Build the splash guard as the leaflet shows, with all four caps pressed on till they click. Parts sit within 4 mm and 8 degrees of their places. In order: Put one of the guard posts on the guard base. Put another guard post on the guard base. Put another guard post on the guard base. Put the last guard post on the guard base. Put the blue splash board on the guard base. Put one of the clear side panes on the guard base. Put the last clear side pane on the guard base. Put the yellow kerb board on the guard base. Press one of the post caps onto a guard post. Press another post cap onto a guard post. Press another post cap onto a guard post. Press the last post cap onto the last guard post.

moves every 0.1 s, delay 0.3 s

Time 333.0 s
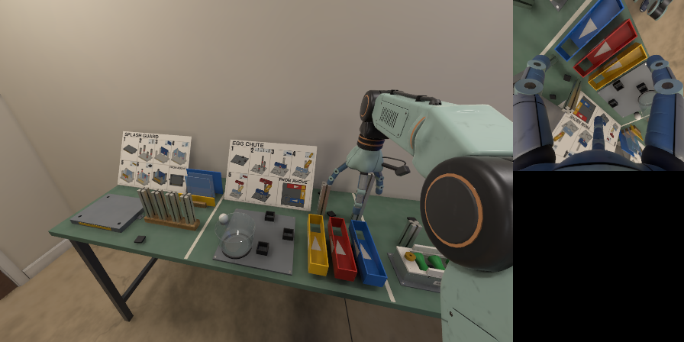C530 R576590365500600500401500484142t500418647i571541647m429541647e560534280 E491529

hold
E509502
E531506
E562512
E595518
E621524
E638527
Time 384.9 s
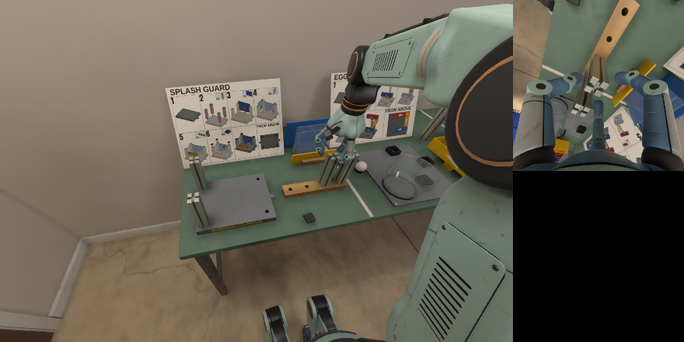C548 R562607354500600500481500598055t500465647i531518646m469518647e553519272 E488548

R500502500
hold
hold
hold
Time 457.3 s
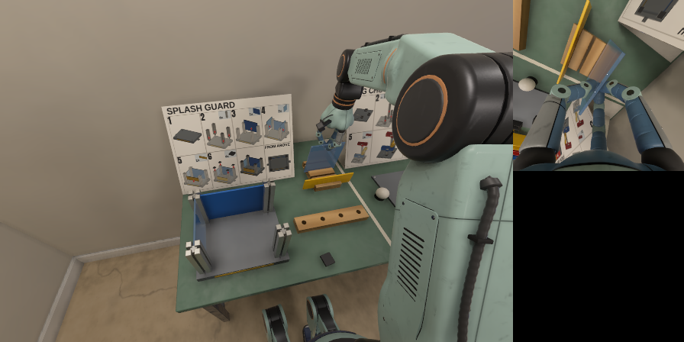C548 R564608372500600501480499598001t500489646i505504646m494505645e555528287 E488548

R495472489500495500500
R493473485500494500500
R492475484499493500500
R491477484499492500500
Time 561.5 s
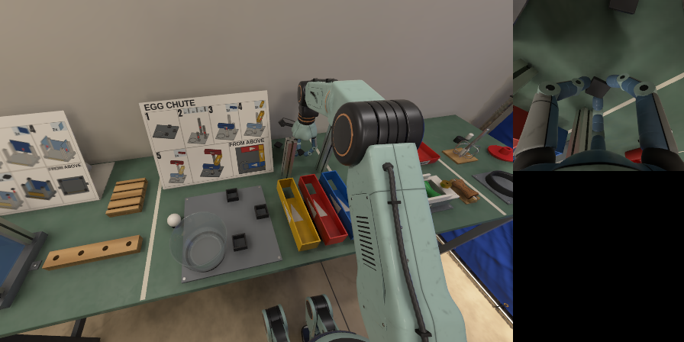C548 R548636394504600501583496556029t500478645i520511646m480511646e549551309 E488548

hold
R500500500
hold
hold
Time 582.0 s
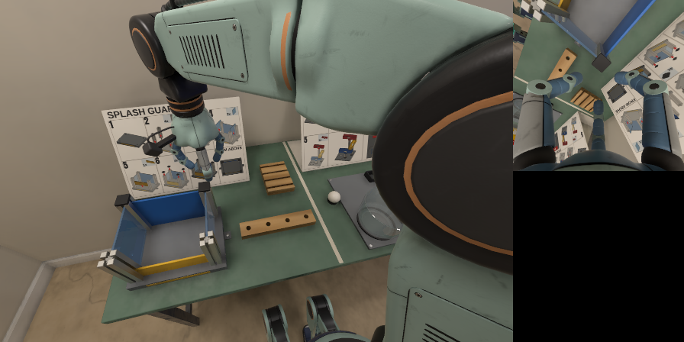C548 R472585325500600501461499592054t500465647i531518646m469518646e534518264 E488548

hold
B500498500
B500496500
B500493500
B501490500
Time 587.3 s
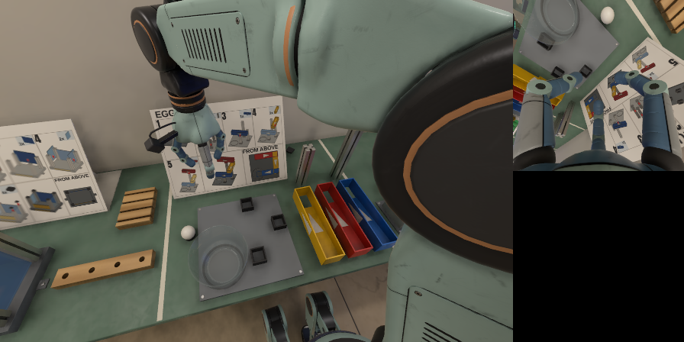C548 R474584327500600500456500590054t500465647i531518646m469518646e535518265 E488548

R530498525500483500500
R530498526500483499500
R531498525501483499500
R530498524501484500500
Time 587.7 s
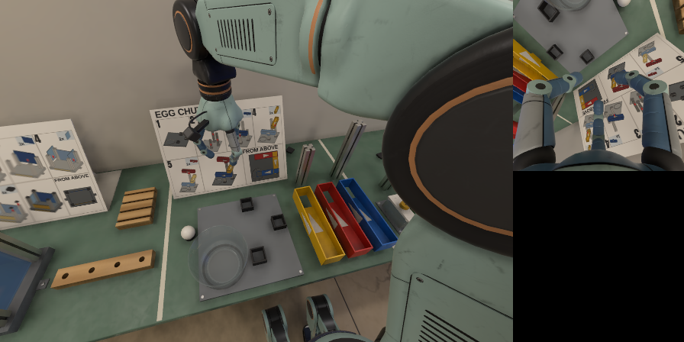C548 R486584337499600499437500577054t500465647i531518646m469518646e538518267 E488548

R530497524500484500500
R530497525500483499500
R530498525501483499500
R530498524501483500500
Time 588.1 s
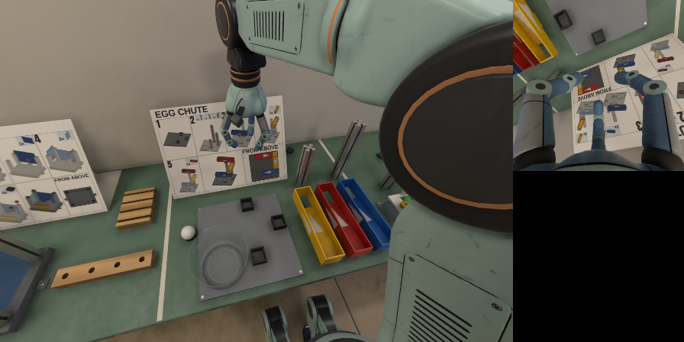C548 R500583348499600500419500559054t500465647i531518646m469518646e540520271 E488548

R530498524500483500500
R530498524500483499500
R530499524501482499500
R529502523501482500500
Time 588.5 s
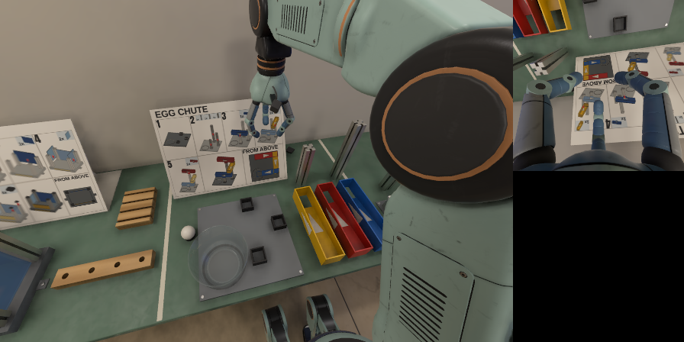C548 R513581358499600500407499536054t500465647i531518646m469518646e542523277 E488548

R528504522500482500500
R526505522500482499500
R525506521501482499500
R526507521501482500500
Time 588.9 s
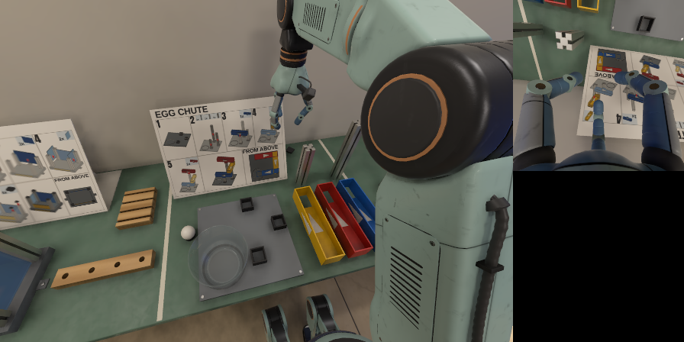C548 R526582369499600500400499510054t500465647i531518646m469518646e544527285 E488548

R527506521500482500500
R526506522500482499500
R525507522501482499500
R521511520501483500500
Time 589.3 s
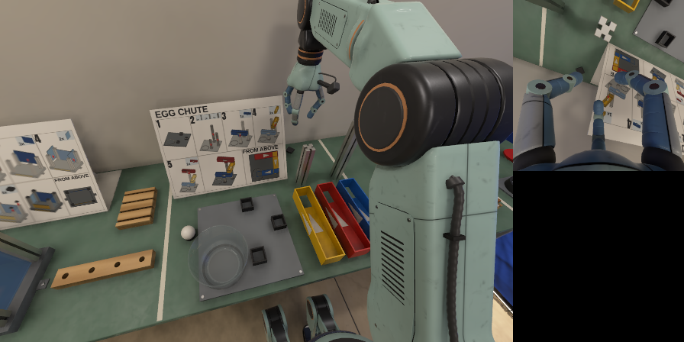C548 R538584378499600500402499483054t500465647i531518646m469518646e547534294 E488548

R516516518501484500500
R510525516501485500500
R504532513501487500500
R501537511502487501500
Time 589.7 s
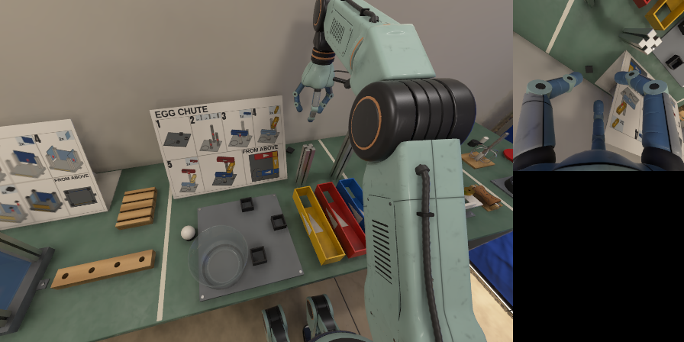C548 R548588387500600500410500457054t500465647i531518646m469518646e551542303 E488548

R501538511502488501500
R500538510502491500500
R499539509501493500500
R498538508
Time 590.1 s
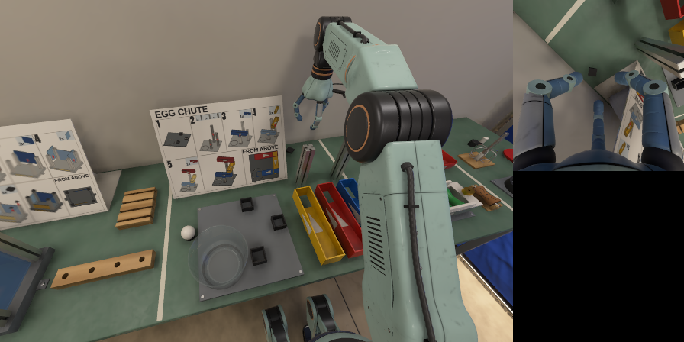C548 R550602393499600501421500439054t500465647i531518646m469518646e552546306 E488548

R497539508
R497539508
R497537507
R498528505
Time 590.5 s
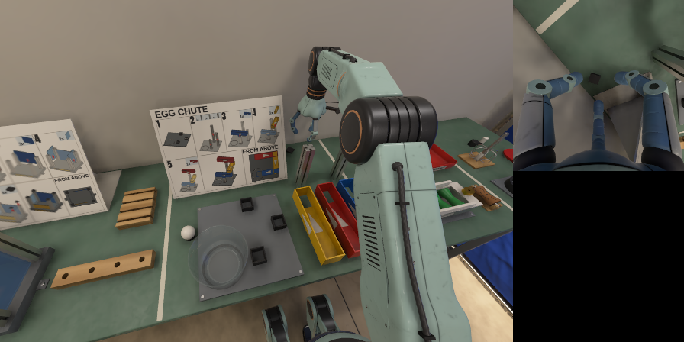C548 R549620397498600502426500433054t500465647i531518646m469518646e551551309 E488548

R499520503
R499511502
R500505502
R500502501
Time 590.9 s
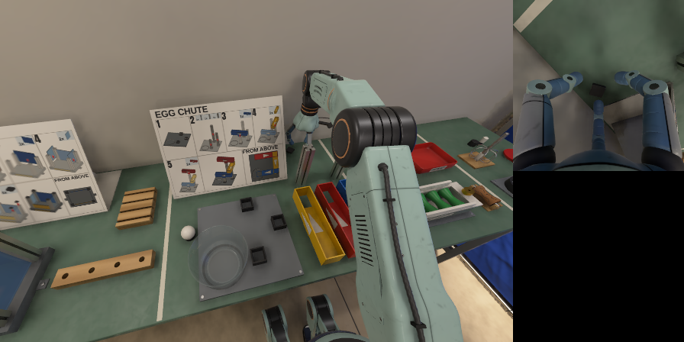C548 R548634399498600502426500433054t500465647i531518646m469518646e551556312 E488548

hold
hold
hold
hold
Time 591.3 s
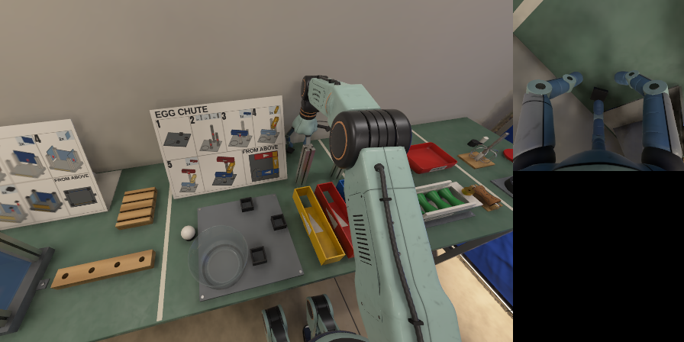C548 R548636400498600502426500433054t500465647i531518646m469518646e551557313 E488548

R500501500
R500502500
R499504500
R499506500
R499507501
R499507501
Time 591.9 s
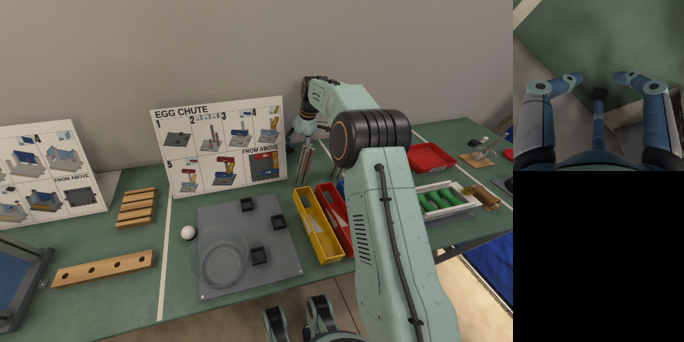C548 R548637400498600503426500433054t500465647i531518646m469518646e551557313 E488548

R499505501
R500504500
R502503499
R504503498500500500500m499500501
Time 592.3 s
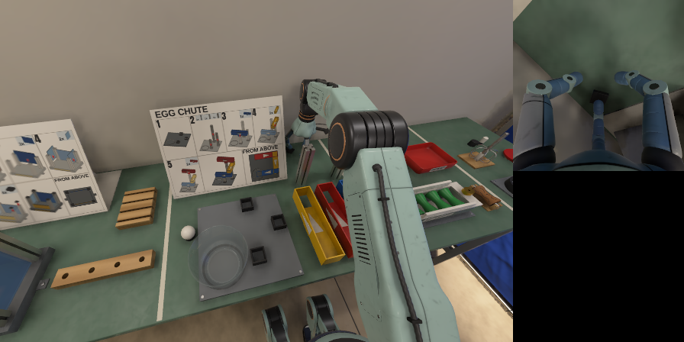C548 R547639400498600503426500433054t500465647i531518646m470518646e550559314 E488548

R506502498
R508502497
R508503496
R508503496m502499501
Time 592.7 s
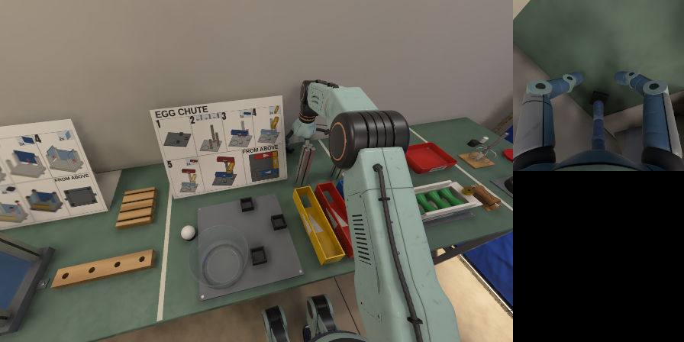C548 R548640400498600503426500433055t500465647i531518646m468518646e551558313 E488548

R508503496
R508503496m503499501
R508503496
R507503495m503499500
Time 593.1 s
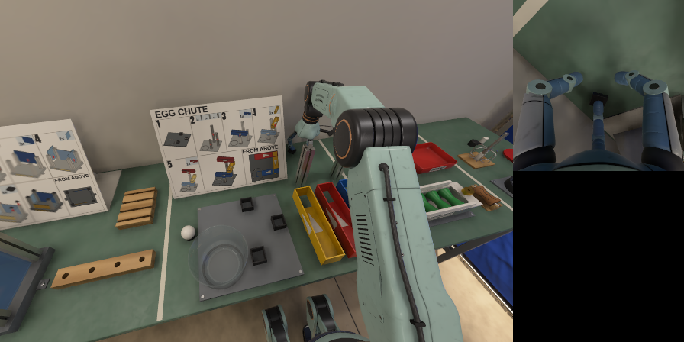C548 R551639399497600503426500433056t500465647i531518646m468518647e553555312 E488548

R506503496
R504503498m503499500
R503500499
R501498499
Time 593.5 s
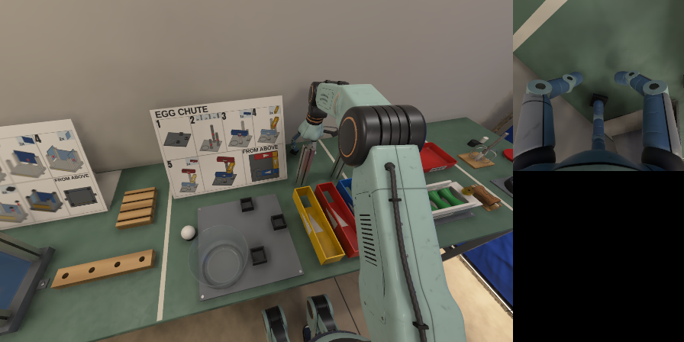C548 R554639397497600503426500433055t500465647i531518646m469518647e554554311 E488548

R497495500500498499500
R494494501499495499500m499501500
R491496502499493499500m498501500
R489499503499492499500
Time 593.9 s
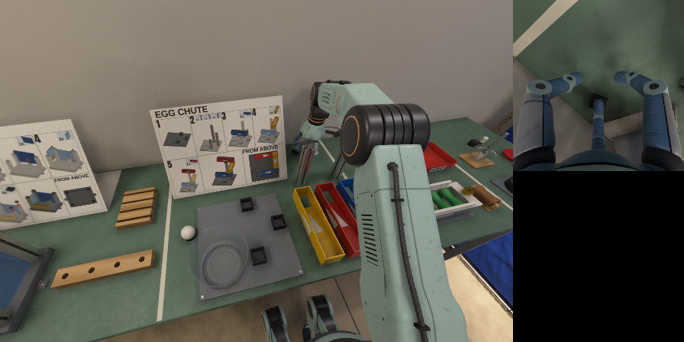C548 R555639396498600503426500433053t500465647i531518646m471517647e554553310 E488548

R488499503499491499500
R489499503499492499500
R490499503499493499500
R493499502499495500500
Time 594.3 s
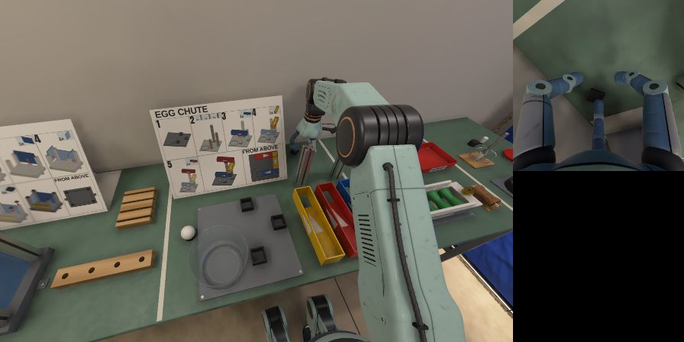C548 R551637397499600501434500425054t500465647i531518646m470518647e552555312 E488548

R497500501
hold
R500500500
hold
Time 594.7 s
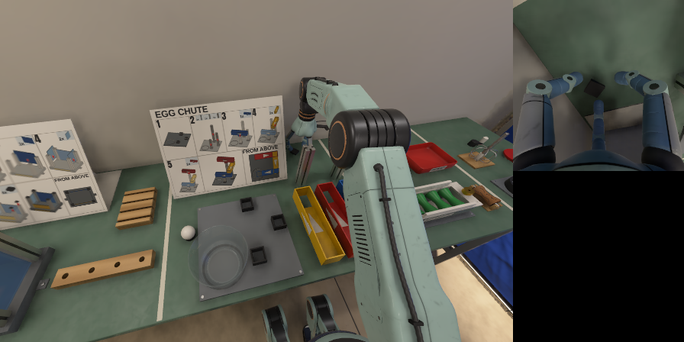C548 R547637398500600500441500419055t500465647i531518646m469518647e550557313 E488548

hold
R499500501
R497501502501500500500
R494502503502501501500
R493503503502501502500
R495505503
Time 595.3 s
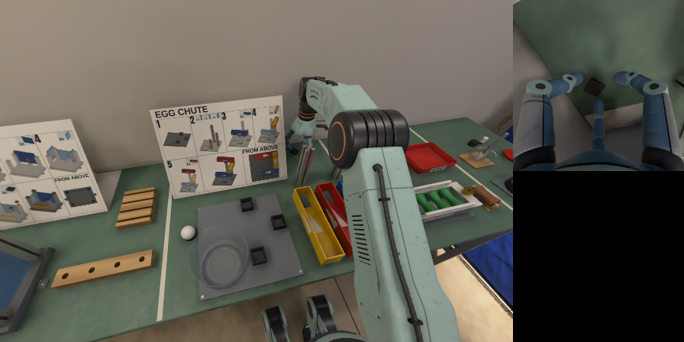C548 R547637399500600500441500419055t500465647i531518646m469518647e550558313 E488548

R497507503501501501500
R498508502
R499509500500500500500
R500507499
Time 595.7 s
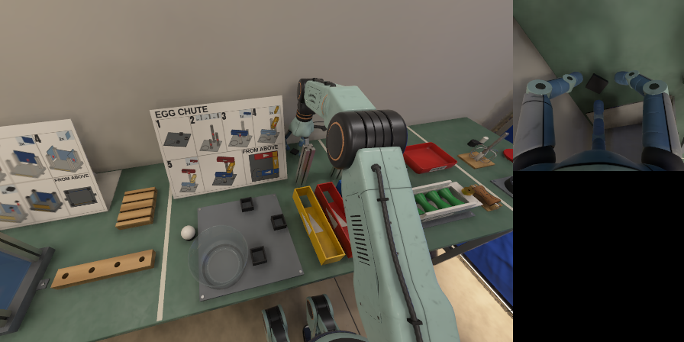C548 R545639400498600502440501420055t500465647i531518646m469518647e549558314 E488548

R500504500
hold
R500501500
hold
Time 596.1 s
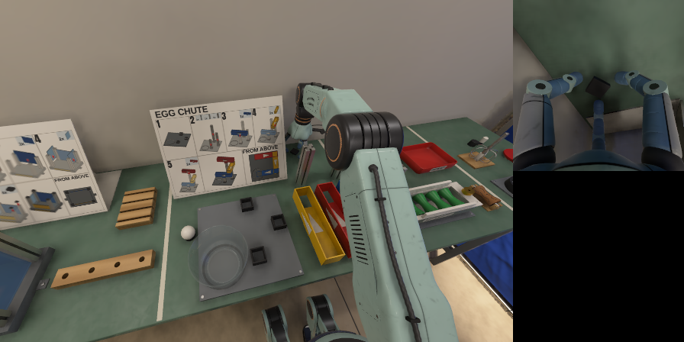C548 R544642400498600502440500420055t500465647i531518646m469518647e549559314 E488548

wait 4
R500500501t500505500i496498500m505497500
R499500501
R499501501t500505500i496498500m505497500
Rt500505500i496498500m505497500
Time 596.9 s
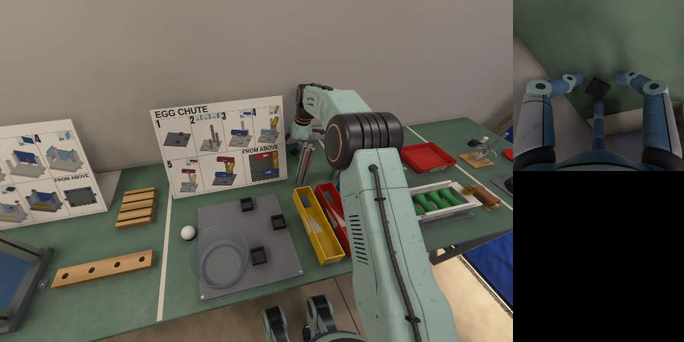C548 R544642400498600502440501420053t500466647i530517646m470518647e549559314 E488548

Rt500505500i496498500m505497500
Rt500505500i496498500m505497499
R500500500t500505500i496498500m505497499
Rt500505500i496498500m505497500
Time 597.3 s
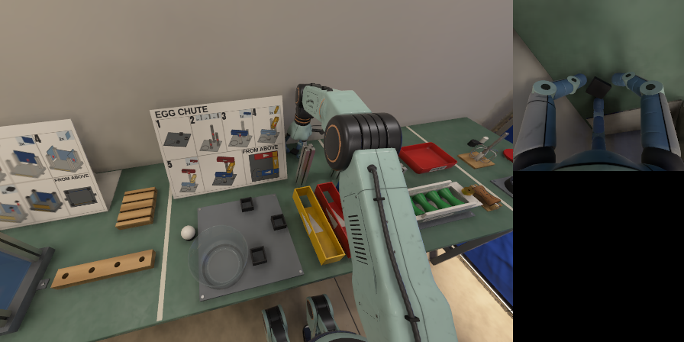C548 R544642400498600502440501420040t500473647i525515646m477514647e549560314 E488548

Rt500505500i501500500m500499500
Rt500501499i498499499m502499499
Rt500505498i492495497m508496496
Rt500508496i486492494m513493493
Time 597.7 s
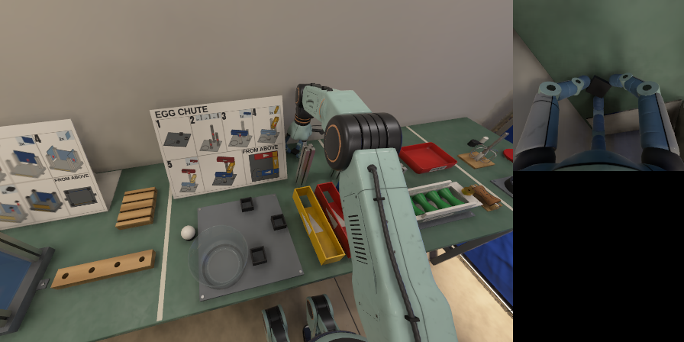C548 R544642400498600502440501420032t500478647i523513647m479512647e549560314 E488548

Rt500509496i485492494m514493494
hold
Rm511496496
Rm510497496
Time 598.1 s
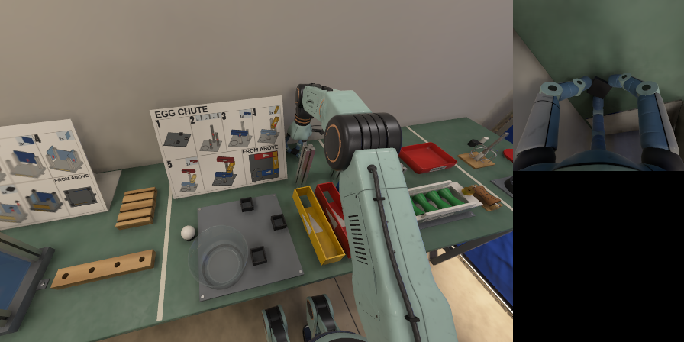C548 R544643400498600502440501420026t500480645i521512646m483509645e549560314 E488548

hold
R500498500
R500496500
R500493499i488491494m511498496
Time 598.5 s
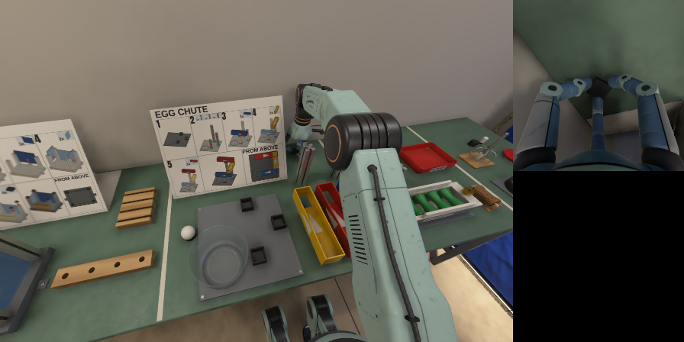C548 R544642400498600502440501420026t500481645i521513646m483508645e549560314 E488548

R501492499
R502492499
R503492498
R503492497m510499496
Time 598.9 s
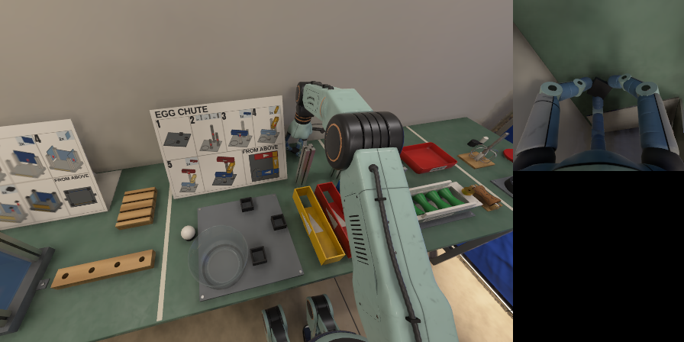C548 R544640400498600503440501420025t500481645i521512646m483508645e549559314 E488548

R502492498
R502493499
R502495499
hold
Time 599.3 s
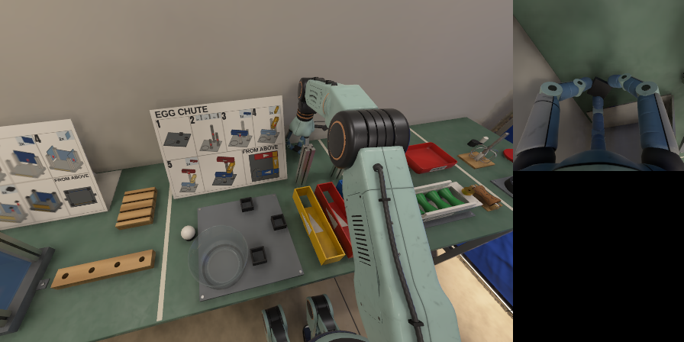C548 R545636399498600503440501420025t500481645i522512646m484508645e550556313 E488548

Ri486491493m510500496
R500500500
hold
hold
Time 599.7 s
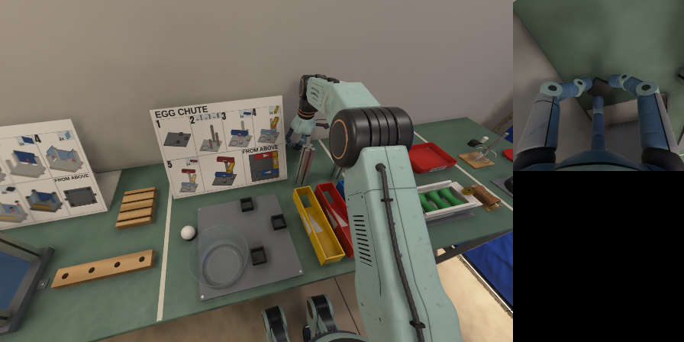C548 R546635399498600503440501420025t500481645i522512646m484508645e550556312 E488548

R501492498t500505498i487493494m509501497
R503483497499501500500
R505472494499502499500t500501500i491496497m503503500
R506466493499502499500
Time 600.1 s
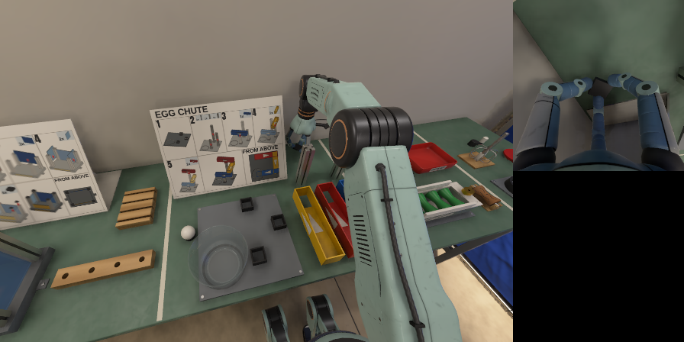C548 R546634399498600502440501420025t500482645i523511646m485509645e550555312 E488548

R506464492499502499500i489496496m504502499
R505463492499502499500i488496496m506500498
R504463491499504499500m507499497
R504463490499507499500m508498497
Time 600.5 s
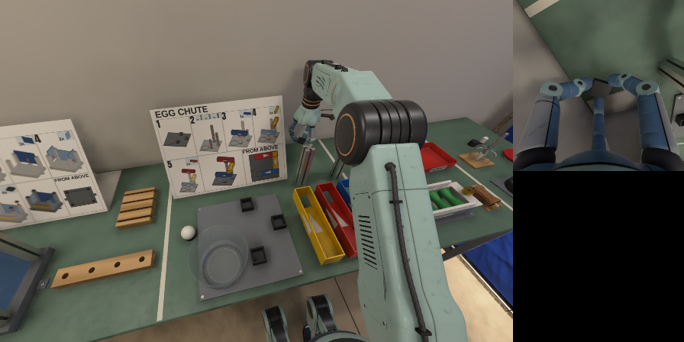C548 R548620396499600501437500422027t500481645i522511646m482511646e551550308 E488548

R503463490499511500500i488497495
R503462490499514500500m510498496
R501464490499515500500i487497495m511498496
R499465488499516500500t501502499i487497495m512497495
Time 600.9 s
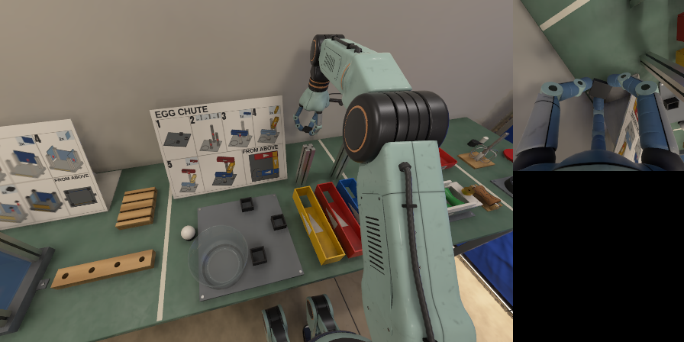C548 R550603392500600501429500429028t500481645i522511646m480511646e551544304 E488548

R493472486500516500500t501503499m513497495
R488479483500516500500
R482487479499517500500i487498495
R479493477499518500500m513498495
